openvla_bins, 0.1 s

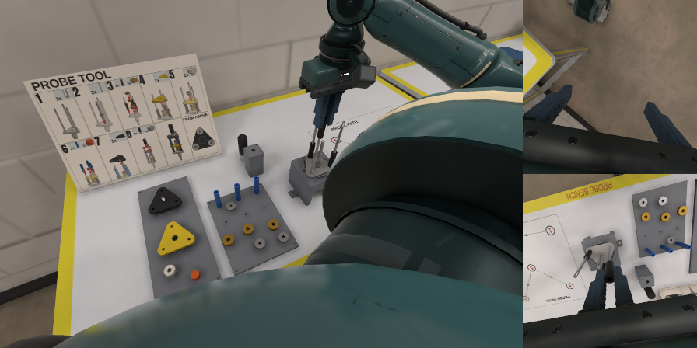R 127 -111 494, 0 66 75, -90 32 -28, 13. L -431 373 188, 0 66 75, -48 66 -58, 110. Base. Head -45 49. Camera 1355, 0 -66 -75

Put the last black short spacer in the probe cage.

128 129 129 128 128 128 0 128 128 128 128 128 128 255 128 128 128 128 128
